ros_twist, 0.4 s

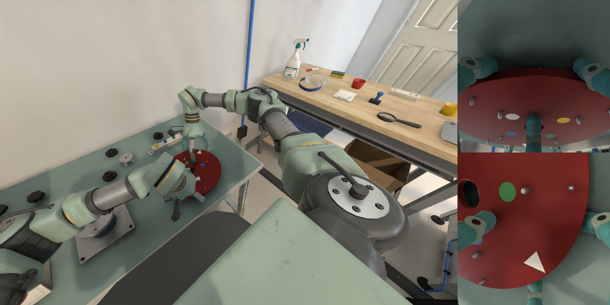R 530 -245 29, -28 25 -93, 70 -61 -38, 88, tips 0 -50 146, 44 29 146, -45 28 146. L 394 -127 28, 25 -21 -95, 20 97 -16, 82, tips 0 52 147, 44 -23 147, -40 -23 146. Base. Camera 87 -54 539, 51 -45 -73, -66 -75 0

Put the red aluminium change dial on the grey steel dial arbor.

right_twist: {linear: {x: -0.001, y: 0.000, z: 0.030}, angular: {x: -0.01, y: -0.01, z: -0.03}}
right_gripper: {position: 0.073}
right_thumb: {thumb_x: 0.000, thumb_y: 0.000, thumb_z: 0.000}
right_index: {index_x: -0.003, index_y: -0.009, index_z: 0.000}
right_middle: {middle_x: 0.002, middle_y: -0.009, middle_z: 0.000}
left_twist: {linear: {x: 0.003, y: 0.000, z: 0.028}, angular: {x: 0.00, y: 0.00, z: -0.03}}
left_gripper: {position: 0.067}
left_thumb: {thumb_x: 0.000, thumb_y: 0.022, thumb_z: 0.002}
left_index: {index_x: 0.025, index_y: -0.013, index_z: 0.005}
left_middle: {middle_x: -0.029, middle_y: -0.015, middle_z: 0.005}
cmd_vel: {linear: {x: 0.000, y: 0.000}, angular: {z: 0.000}}
